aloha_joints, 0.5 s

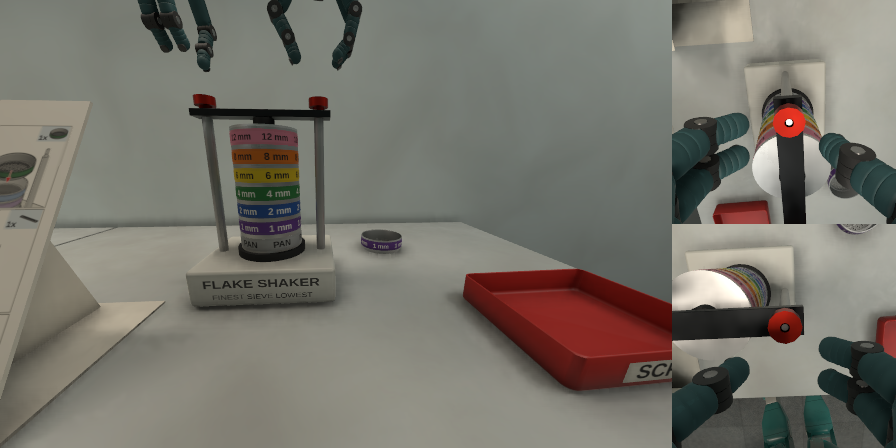R joints 142 47 -92 63 121 -102 149, 554 -101 356, 0 0 -100, -21 -98 0, 43, tips 0 -31 145, 12 30 147, -12 29 147. L joints 137 34 -82 39 110 -109 -161, 597 70 358, 0 -2 -100, 95 -33 1, 44, tips 0 31 146, 12 -30 146, -12 -30 146. Torso joints 419. Base. Head -16 14. Camera 191 -26 200, 93 -27 -25, -28 -96 0
[2.394, 0.585, -1.429, 0.674, 1.920, -1.903, -2.810, 0.35, 0.000, 0.031, 0.146, 0.012, -0.030, 0.146, -0.012, -0.030, 0.146, 2.481, 0.820, -1.614, 1.092, 2.115, -1.787, 2.592, 0.34, 0.000, -0.031, 0.145, 0.012, 0.030, 0.147, -0.012, 0.029, 0.147, 0.419, 0.000, 0.000, 0.000, -0.279, 0.251]

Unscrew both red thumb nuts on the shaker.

[2.316, 0.612, -1.410, 0.809, 1.897, -1.819, -2.733, 0.35, 0.000, 0.031, 0.146, 0.012, -0.030, 0.147, -0.012, -0.030, 0.147, 2.407, 0.839, -1.615, 1.166, 2.076, -1.704, 2.609, 0.34, 0.000, -0.031, 0.146, 0.012, 0.030, 0.147, -0.012, 0.030, 0.147, 0.419, 0.000, 0.000, 0.000, -0.277, 0.251]
